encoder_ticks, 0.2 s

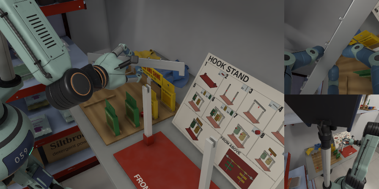R joints 13 17 123 84 80 30, 430 150 325, 23 95 -23, 0 -23 -97, 31, tips 0 -21 146, 21 14 146, -19 15 146. Torso joints 280. Base. Camera 641 -471 672, -23 78 -58, 97 25 -4
2194,2238,3449,3009,2959,2389,31,0,-21,146,21,14,146,-19,15,146,280,0,0,2048

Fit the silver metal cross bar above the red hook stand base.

2228,2254,3461,3088,2968,2372,17,0,-6,139,18,3,143,-17,6,144,280,0,0,2048
